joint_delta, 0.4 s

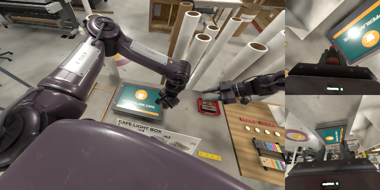R joints 86 58 -92 88 -63 38 33, 517 -186 1175, -6 71 -71, -100 -8 1, 47. L joints 99 11 -111 98 -70 5 143, 424 -1 1087, 1 0 -100, 56 83 1, 29. Torso joints 931. Base. Head 23 57. Camera 120 25 1628, 50 21 -84, 39 -92 0

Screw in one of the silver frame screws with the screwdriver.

R504500501500496502501500 L530486468502532528252471 T496 B500500500
